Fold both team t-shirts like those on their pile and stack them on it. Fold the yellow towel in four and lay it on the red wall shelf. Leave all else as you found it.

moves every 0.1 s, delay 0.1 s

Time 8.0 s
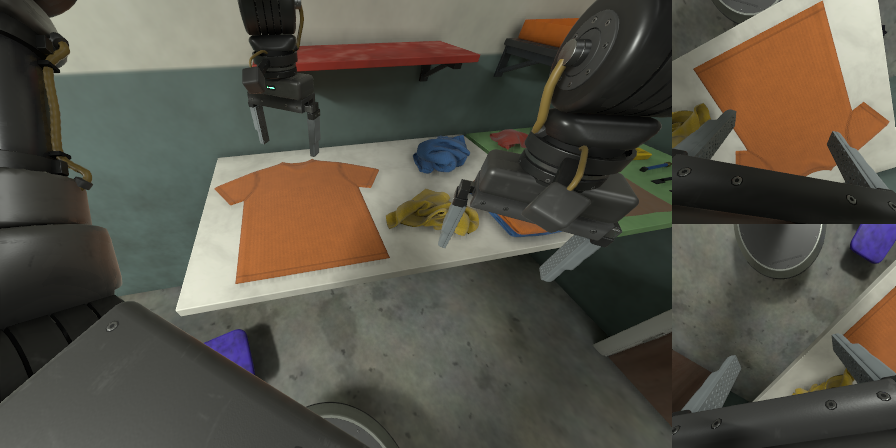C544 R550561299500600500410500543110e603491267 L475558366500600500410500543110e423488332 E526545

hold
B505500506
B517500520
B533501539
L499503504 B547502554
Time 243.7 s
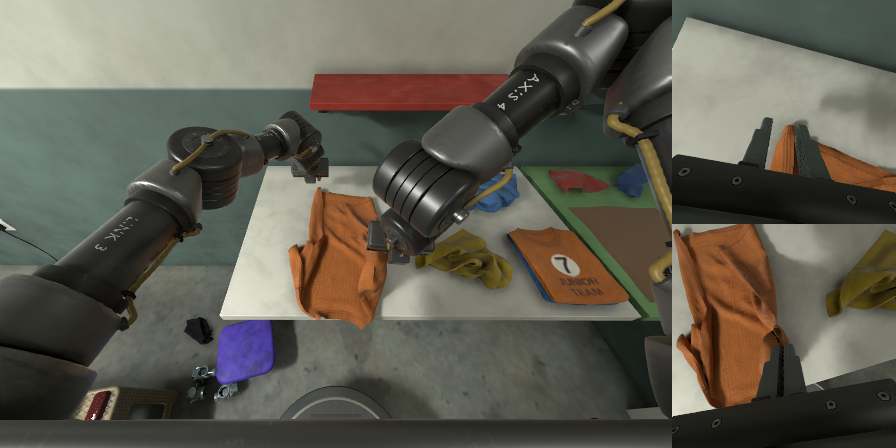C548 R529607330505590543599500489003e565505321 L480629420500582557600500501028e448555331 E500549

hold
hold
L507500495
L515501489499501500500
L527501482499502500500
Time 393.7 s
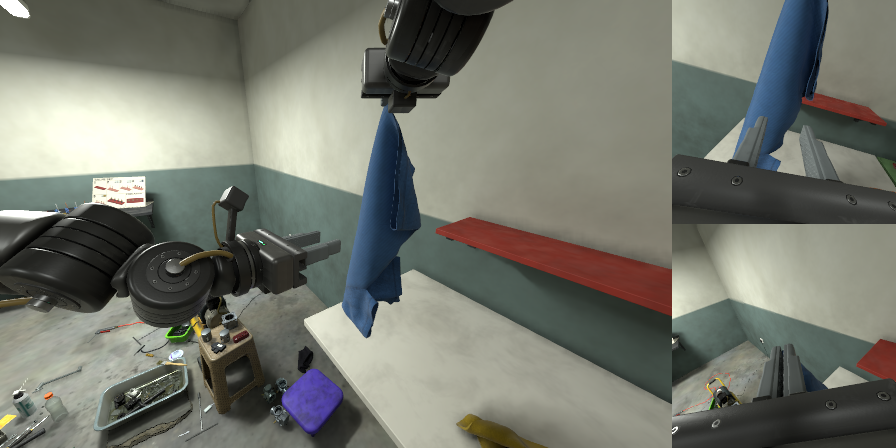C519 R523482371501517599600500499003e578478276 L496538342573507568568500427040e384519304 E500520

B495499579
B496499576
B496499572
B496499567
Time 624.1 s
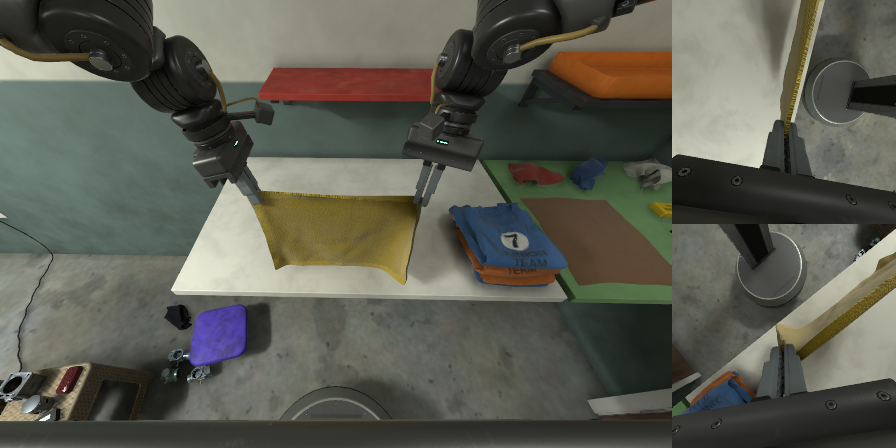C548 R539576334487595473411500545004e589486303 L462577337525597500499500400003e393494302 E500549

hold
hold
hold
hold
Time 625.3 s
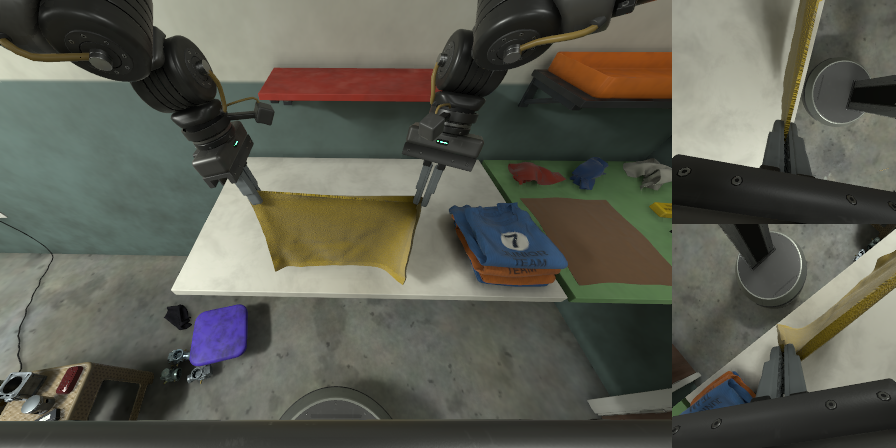C548 R539576334487595473411500545004e589486303 L462577337525597500499500400003e393494302 E500549

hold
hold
R501501495 L499500494
R500501489 L499500487499500501500
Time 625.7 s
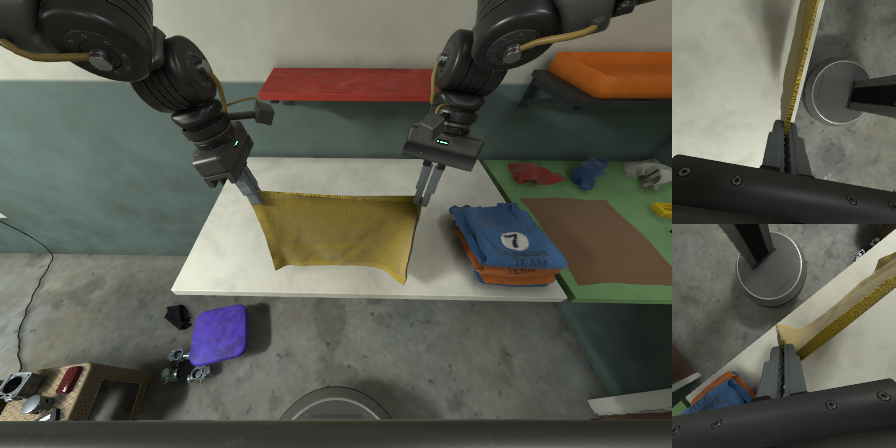C548 R539576334487595473411500545004e589486303 L462577337525597500499500400003e393494302 E500549

R500502482 L499500479
R500502476500499500500 L499501473498500502500
R499504474 L500503470498500502500e498494494
R499506474 L500505470497501503500e500494495
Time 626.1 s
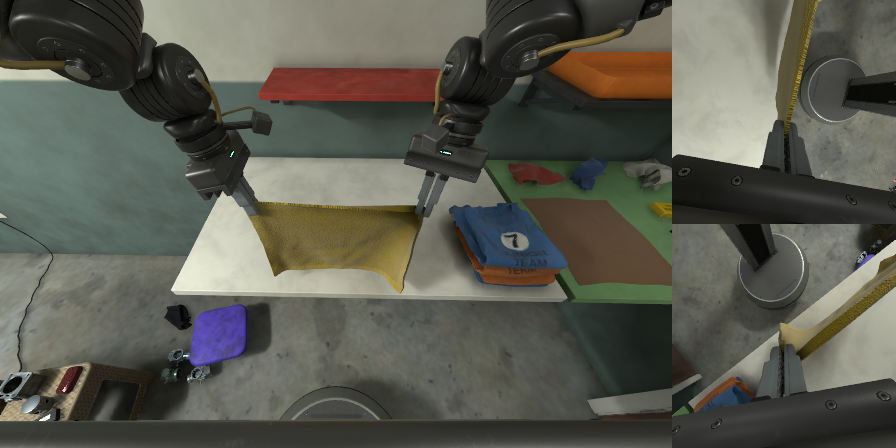C548 R538577326487596474410500545004e592485301 L462578328524597499499499400003e391493300 E500549

R500510476500499500500e513506500 L500509472497501503500e501497498
R501513477e516513504 L500514475497500503500e502502503
R501517482499499500500 L500518481496500502500e502506507
R501522487498500500500 L500522486495500501500e502510511
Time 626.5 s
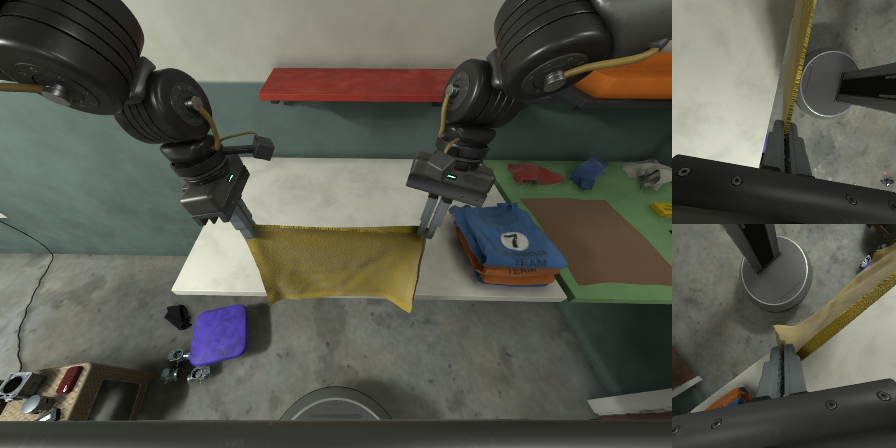C548 R538581317487596474410500544004e598488301 L462582318520598496499496400003e391492299 E500549

R501525491 L499524490495500500500e502514513
R501525494499500500500 L499525493495500500500e502515514
R501525495499500501500 L499526495496500500500e503516514
R500525497 L499525496496500500500
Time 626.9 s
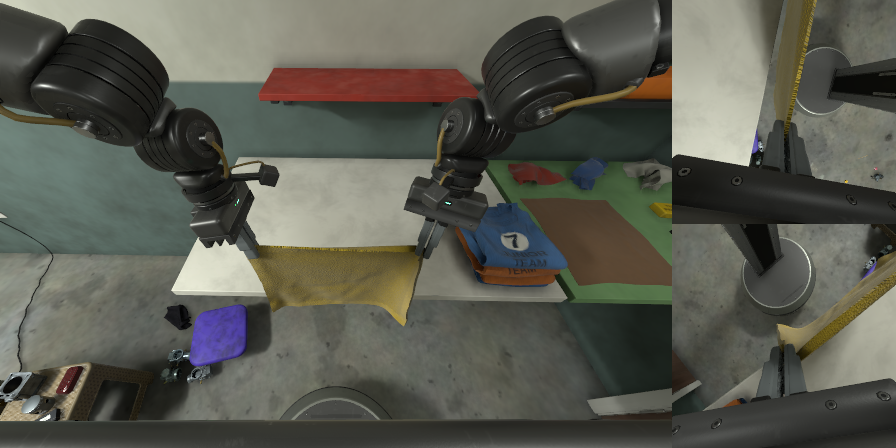C548 R539591314487595472410500544004e599493305 L462592314520597489499489401003e392497304 E500549

R500526502 L499526500497500500500
R500526508e497522517 L499525506497500500500
R500524517501500499500e498525517 L499523515
R501521523 L499520523
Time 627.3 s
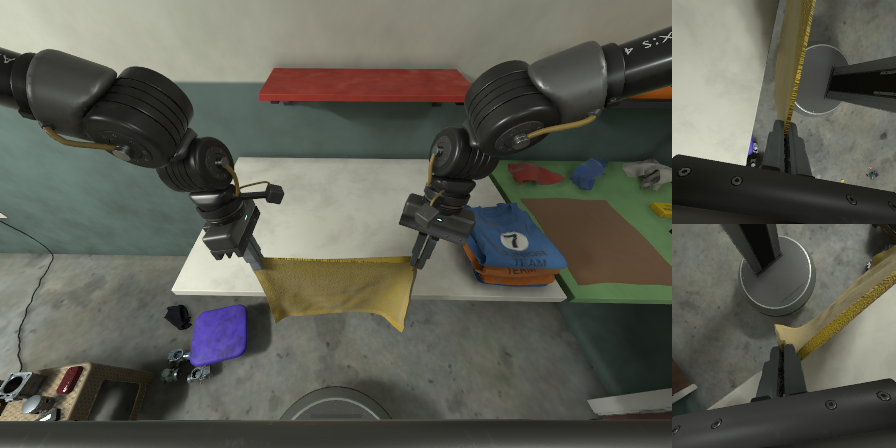C548 R538601315486595471410500544004e599501310 L462602315520597485499485401003e393504310 E500549

R502518528 L499517528
R502517529501500499500 L499516530
R501518530 L499516530
R500519530502500498500 L500517529
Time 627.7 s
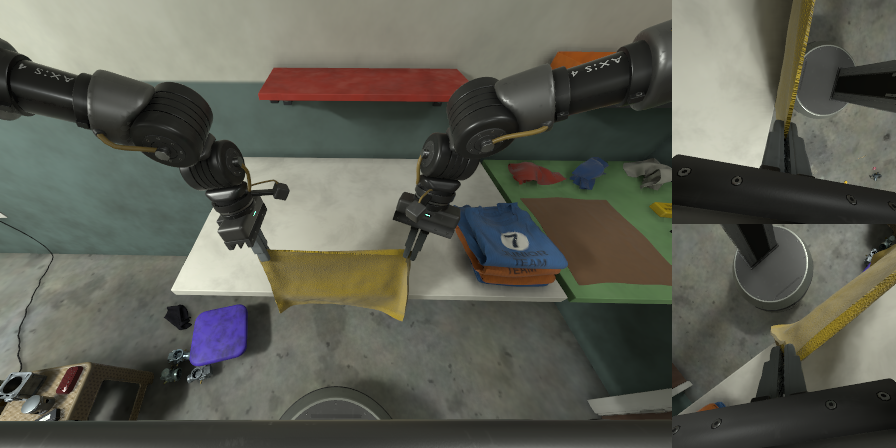C548 R539608326486595472410499544004e597508316 L461608326520597485499485401003e395510314 E500549

R501521529502500498500 L501519528e513510511
R501521528503501498500 L501520528e514513512
R501520527503501499500 L501521527e511517512
R501520526503502498500 L500521526e506525512
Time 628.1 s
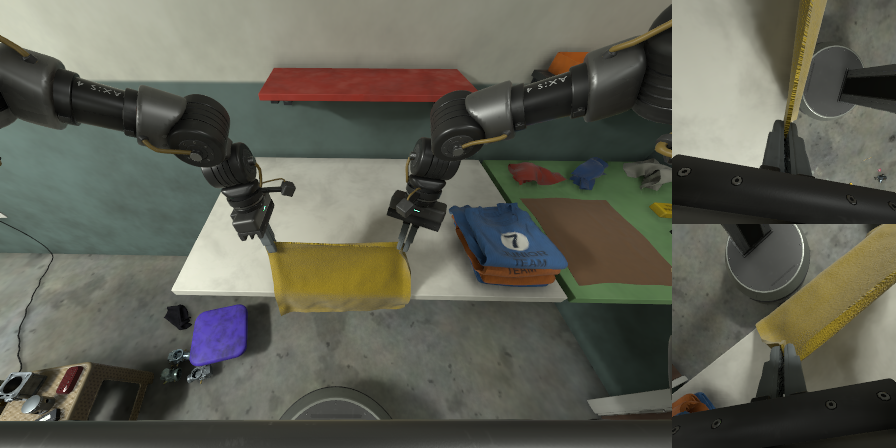C548 R539616337487596474410500544004e591514321 L462616336520597485499485401003e400515319 E500549

R501519525503502498500 L499521526e507525511
R502519525503501498500 L498521527
R502520526503501498500 L499521527
R503520526503502498500 L499520526
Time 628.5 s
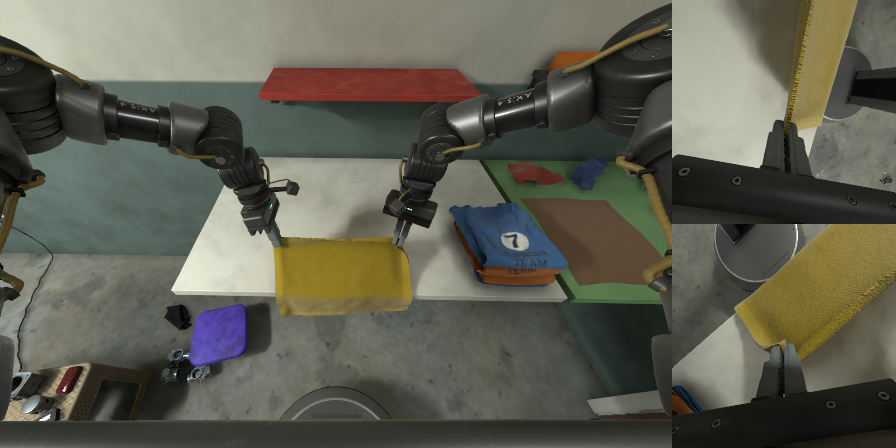C548 R539624346489597478411500546004e587519324 L462624346520597485499485401003e404524323 E500549

R502519524503502498500 L499519523501500501500
R501517522503502499500 L499517521502500501500e510517507
R501516520503502498500 L499515518e507519506
R501515519 L498514517502500500500
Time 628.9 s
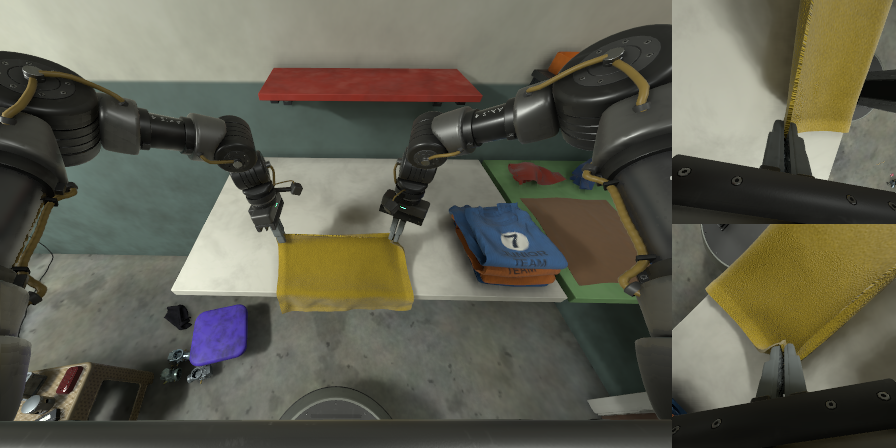C548 R539631355489598481412500548004e581526327 L462632355520597486499486401003e408531326 E500549

R501515519502502498500 L498514518502500500500
R500514519502503498500 L499514519502500500500
R501515519503503498500 L499514519502500500500
R501514519503502498500 L499513518502500500500
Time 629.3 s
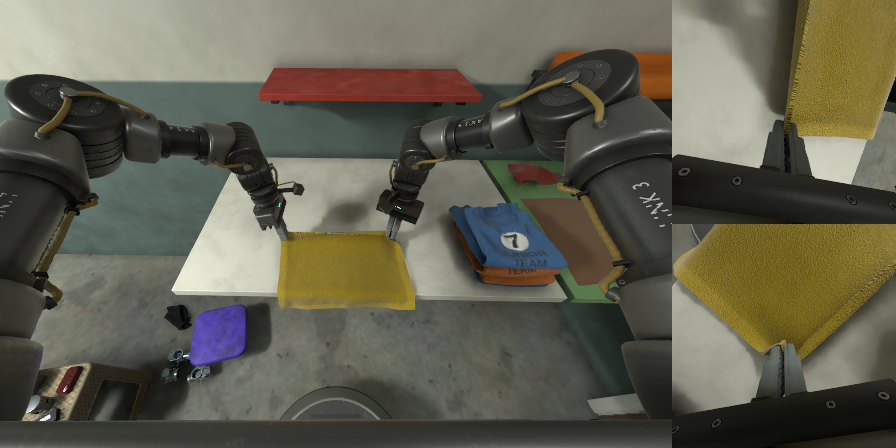C548 R539636362491598483413500550004e577531329 L462637361520597488499488401003e411537328 E500549

R501512516503502498500 L499511515
R500508512 L499508511502500501500
R500505507 L498504506
hold
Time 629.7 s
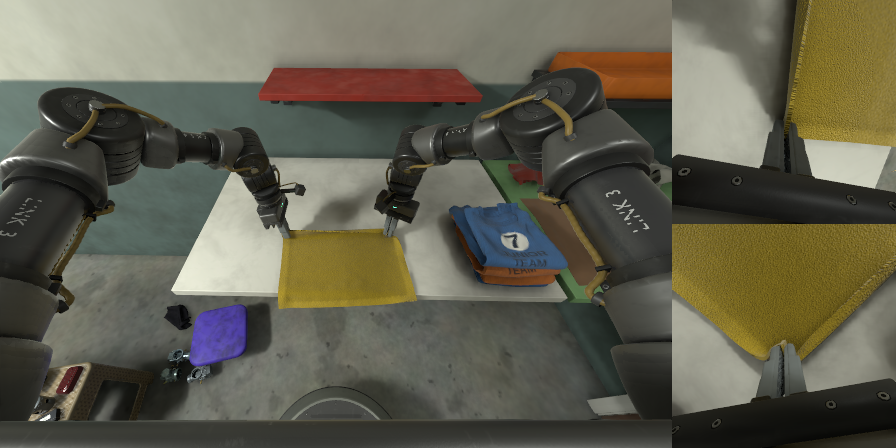C548 R539642368492599487414500552004e573536331 L462642367520597490499490401003e415541329 E500549

hold
hold
hold
hold
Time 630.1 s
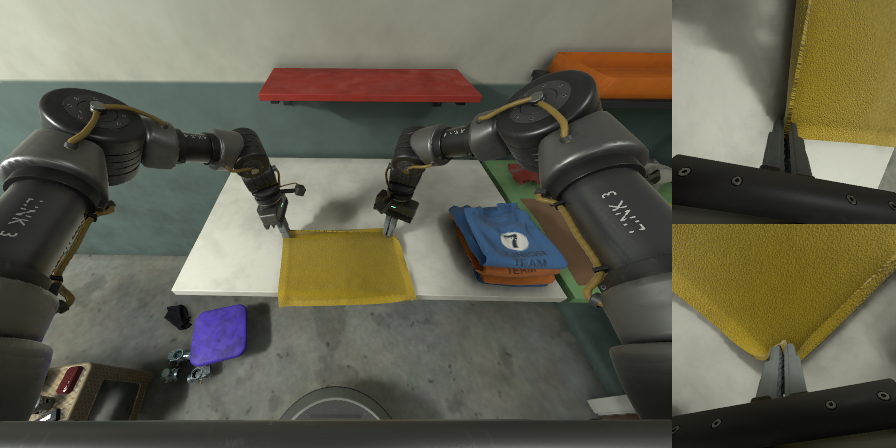C548 R539642369492599487414500552004e572537331 L462642367520598491499491400003e415541330 E500549

hold
R502500501501502499514
R503500502
R504500504501502499500
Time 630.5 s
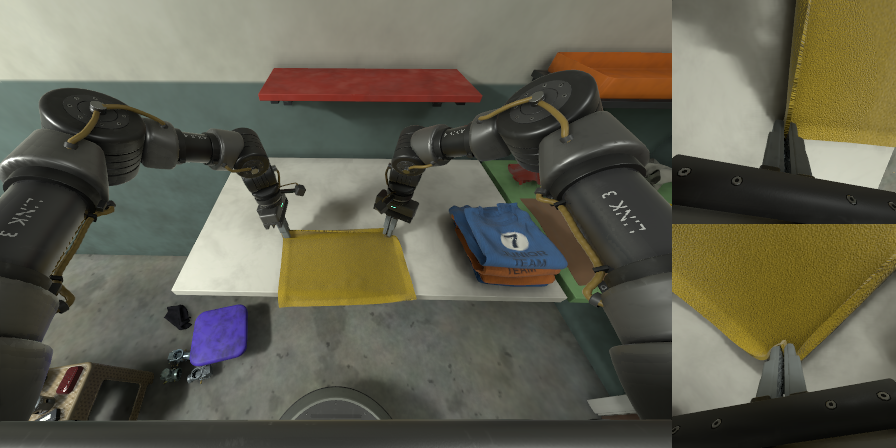C548 R539642369492599488415500552004e572537331 L462642367520598490499491400003e415541330 E500549

R506499505501503499513
R506496508502509499500
R507492510502515498505
R507488509502518498500
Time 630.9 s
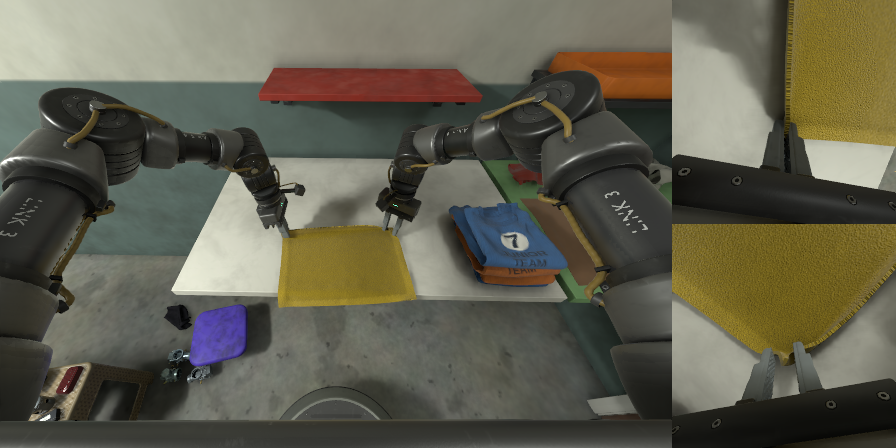C548 R541641371492599490419500559028e573537331 L462642367519598491499491400003e415541330 E500549

R507487507502518499500
R505489504501518499500
R503493502500519500500
R501496502500519500500 L500500500499500500500
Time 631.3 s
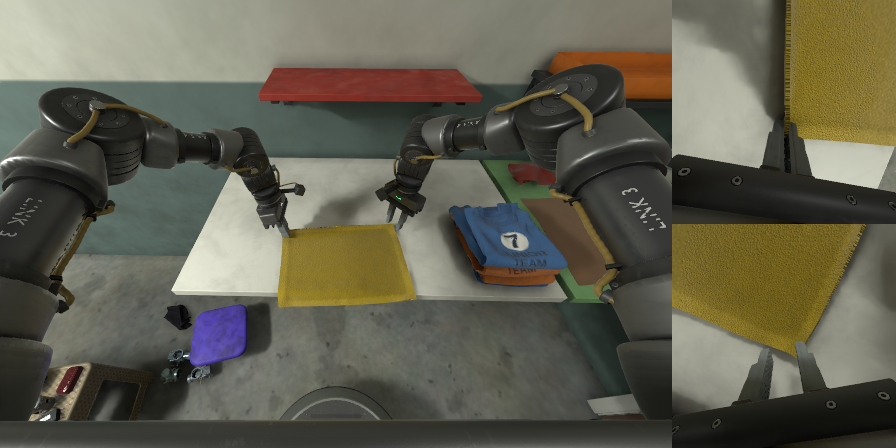C548 R543637374492599493436500577028e576535330 L462642367519598491499491400003e415541330 E500549

R502496502500519500500 L500500500
R501496502500518500500
R500496501500518500500
R500497501500519500500e510506499
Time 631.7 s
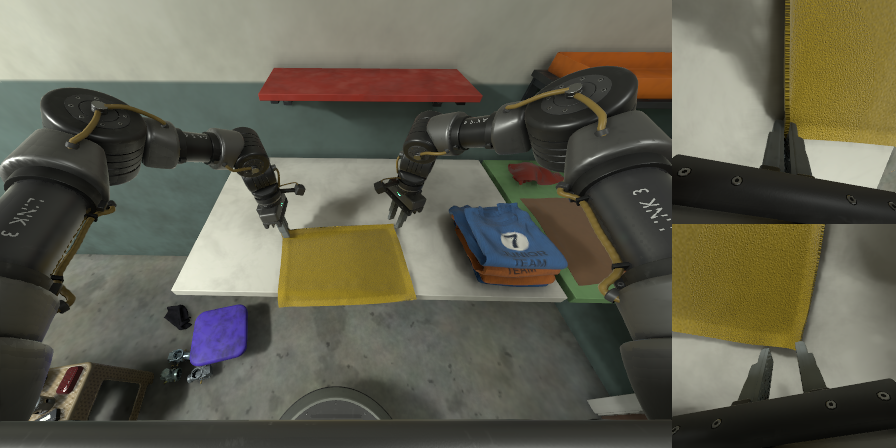C548 R544636374491599496458500591028e579536330 L462642367519598490499490401003e415541330 E500549

R500496501500519500500
R502496501500519500500
R501496501500518500500
R501496501500515500500
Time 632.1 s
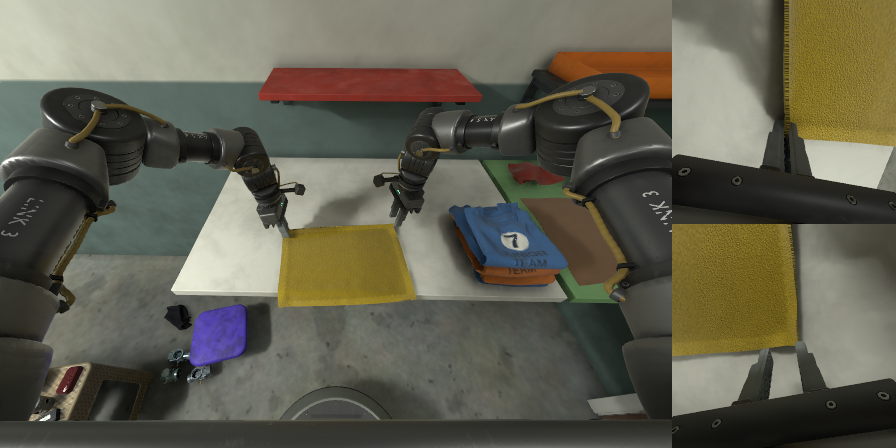C548 R544634375490599498479500598028e583537329 L462642367519598490499490401003e415541330 E500549

R500497501500510500500
R500498501500505500500
hold
hold
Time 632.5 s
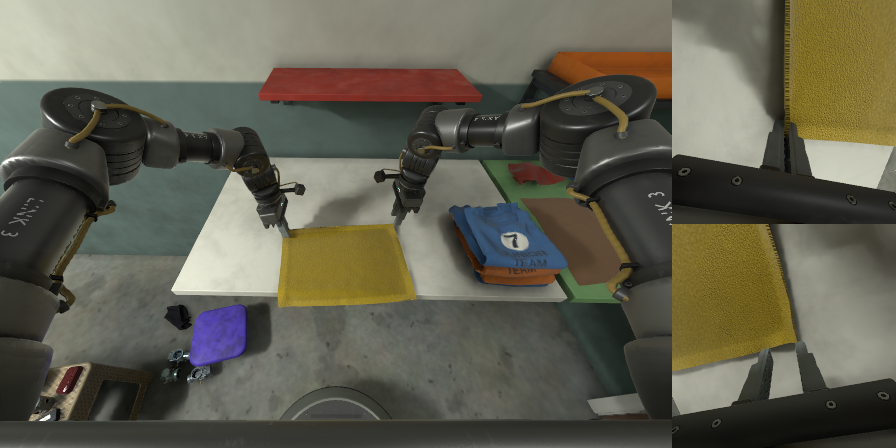C548 R545633375490599499495500600028e584537329 L462642367519598490499490401003e416541330 E500549

hold
R499505501500500499500
R497511503500500498500
R496520505500500497500
R495523505500499496500
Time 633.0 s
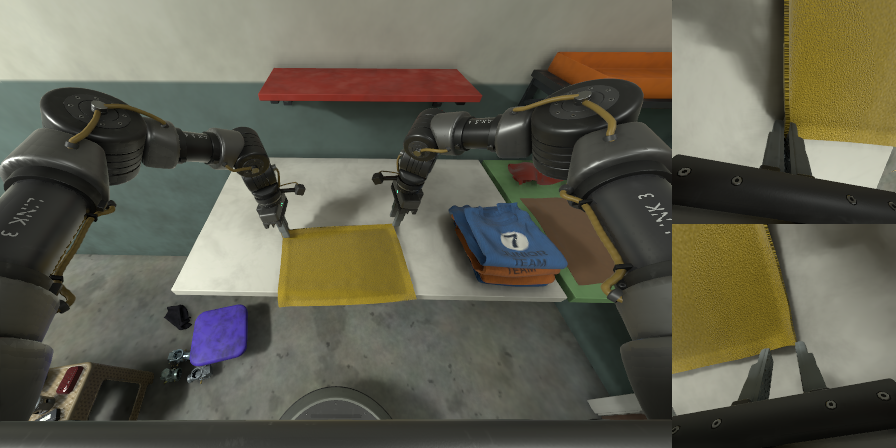C548 R544635376491600499495500600028e582539330 L462642367519598490499490401003e415541330 E500549

R497522503
R499516502501500498500
R501510501
R500506500501500500494
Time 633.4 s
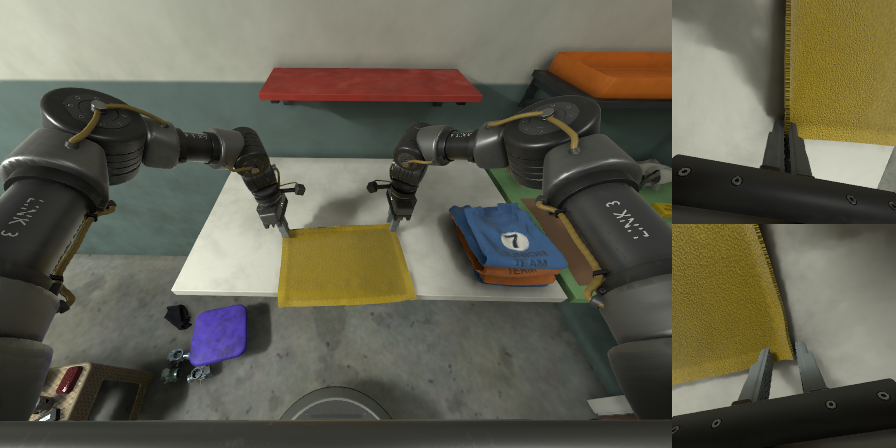C548 R543643377495600499494500600028e577544331 L462642367520598490499490401003e416541330 E500549

R500503499500500500500
R500502497500500500488
R500502497
R500502497500500500495
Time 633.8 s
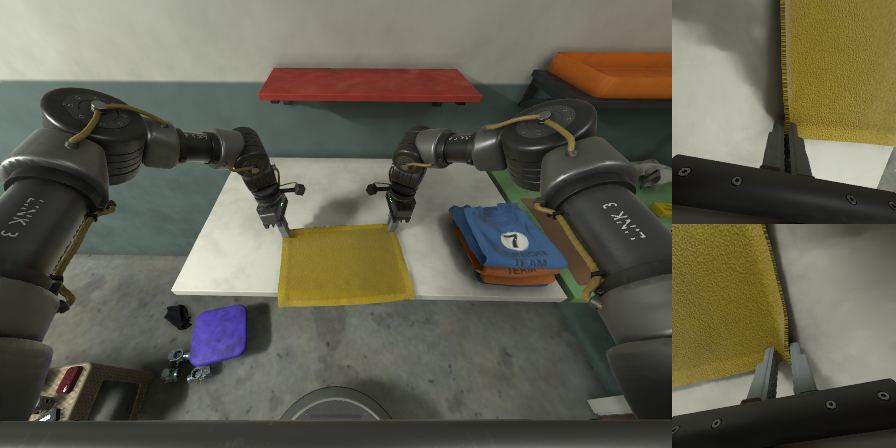C548 R543645377495600500494500600016e577545331 L462642367520598490499490401003e416541330 E500549

R500501496
R501501496500500500496
R501501496
R500501496
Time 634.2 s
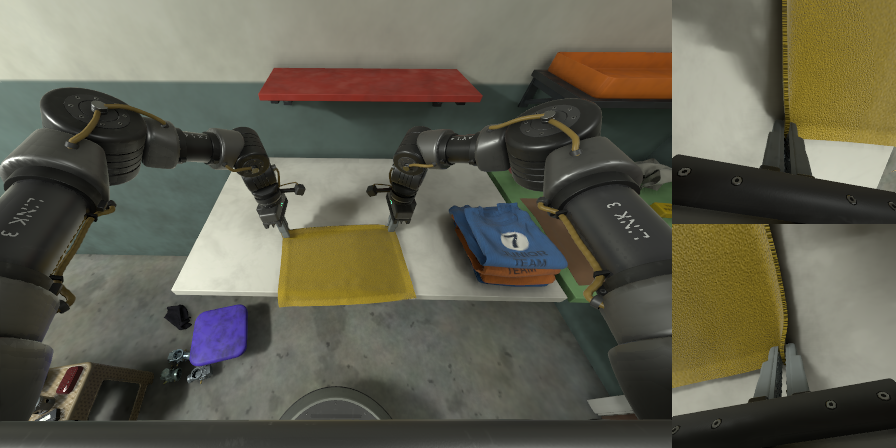C548 R543645376495600500494500600007e578545331 L462642367520598490499490401003e416541330 E500549

hold
R500501497
hold
hold
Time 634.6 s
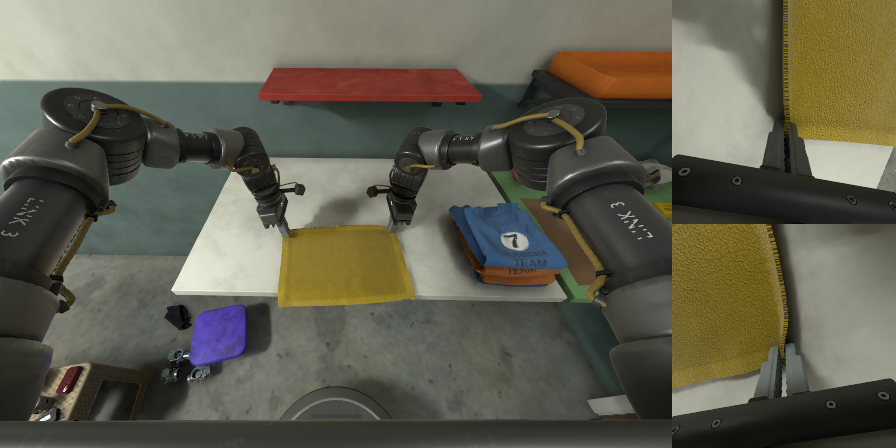C548 R543645375495600500494500600007e579545331 L462642367519598490499490401003e416541330 E500549

hold
R500498499499500500500 L500498500
R500494498498500501500 L500495500500499500500
R499488498497500501495 L500492499
R500484497497500502500 L500490498500499501500
R499482497496500502500 L500489497
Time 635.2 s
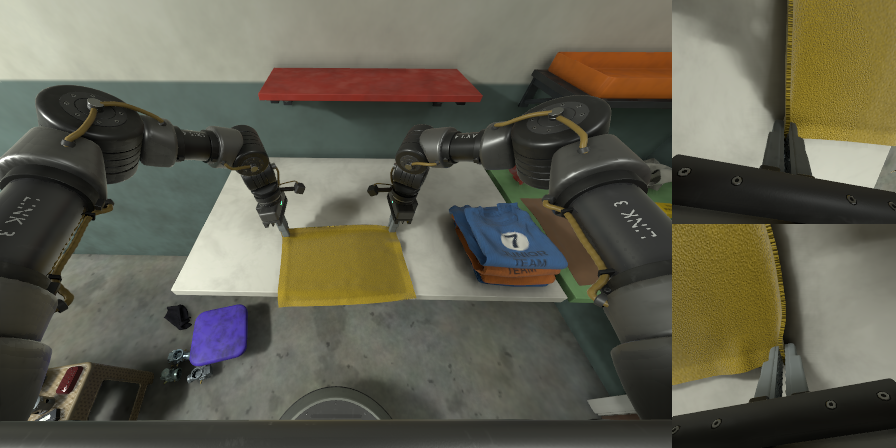C548 R543643374494600498494501600006e579544331 L462641367520598490499490401003e415540329 E500549

R501483496496500502500 L500488496500499502500
R501484495496500501500 L501488495
R501483494496500501500 L501487494500499501500
R500481492497500501500 L501485491500498501500
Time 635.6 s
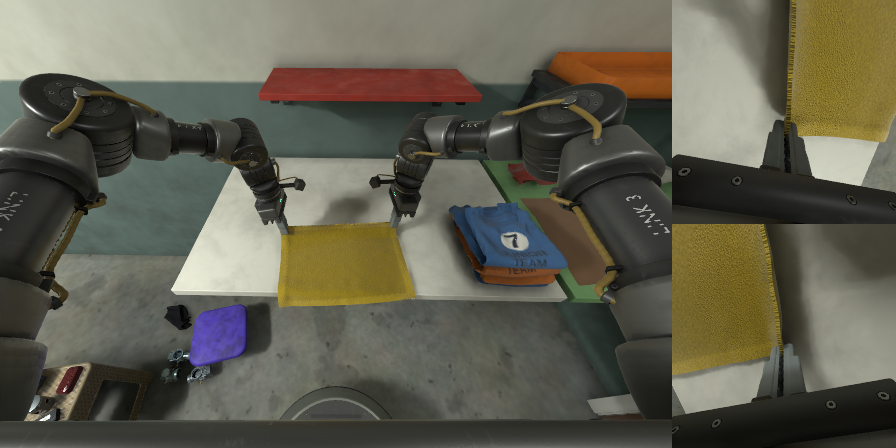C548 R543636373492599493494506600003e580540330 L462636366518598491501490400003e414537329 E500549

R500480490499500501500 L501484489501498501500
R501481486501500501500 L501483486
R503483482502500501500 L501483483502499500500
R503486480502500500500 L501484481502499500500
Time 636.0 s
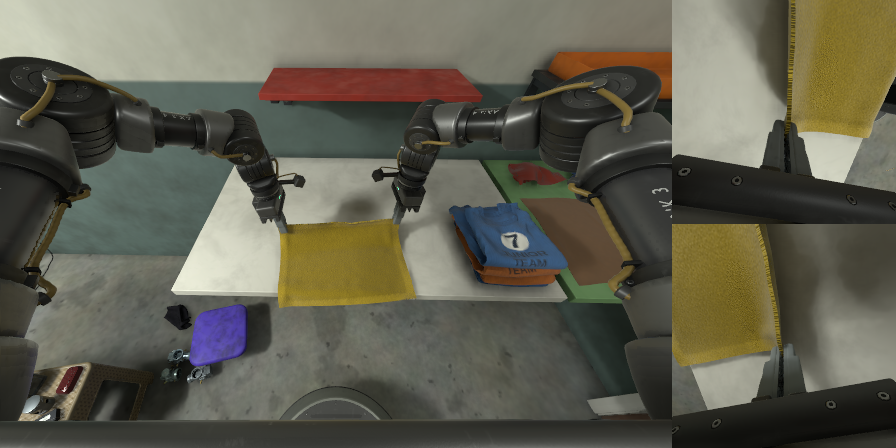C548 R543629369491599492494508600003e584534329 L462630362517598492503492400003e411532327 E500549

R501487479502500500500 L501487481503499500500
R501490477503500500500 L501489480503499500500
R501492475504500501500 L501491479504498500500
R502494474505500501500 L503493477505498500500
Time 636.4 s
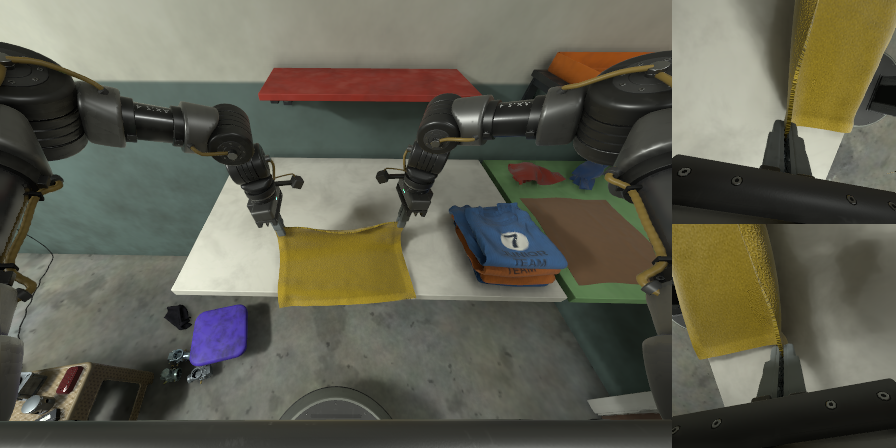C548 R544624361490599495494504600003e593530325 L463625354517598496504496400003e405527325 E500549

R502494475505500500500 L504494477506499500500
R502495475505500500500 L502497477506500500500
R501498475505500500500 L501499477506500500500
R501502475506500501500 L500502476505499500500
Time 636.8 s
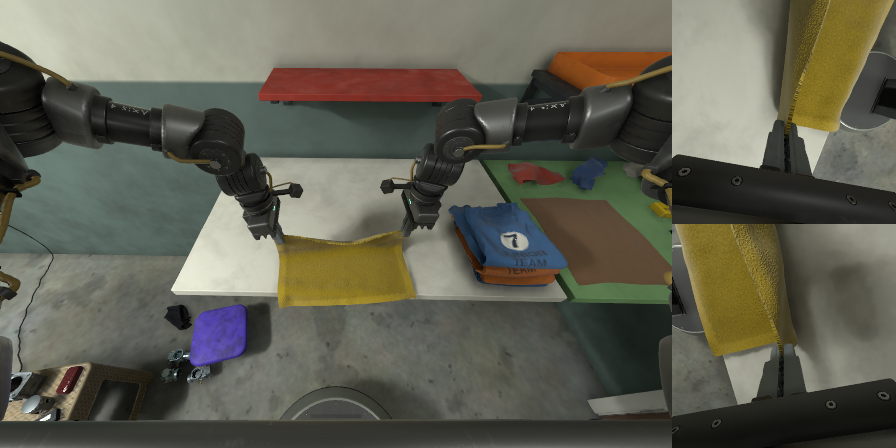C548 R545622351490599502494497600003e601528322 L464622346517598504505503400003e401525323 E500549

R502505475506500501500 L501504476505499501500
R502508475505500501500 L502507477506500501500e503499501
R501509476505500500500 L503508478506500501500
R501511477505500500500 L502510480505500500500
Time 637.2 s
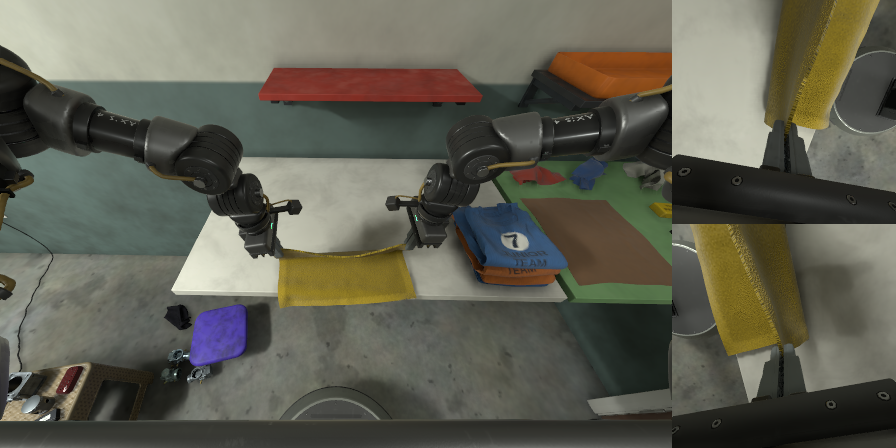C548 R545623341489599510494489599003e606529319 L464624336516598511506511401003e400525322 E500549

R501511478504500500500 L500511481504500500500
R502512480503500500500 L500513483504500500500
R501513483503500500500 L500513485503500500500
R501514486503500500500 L501514487503500500500
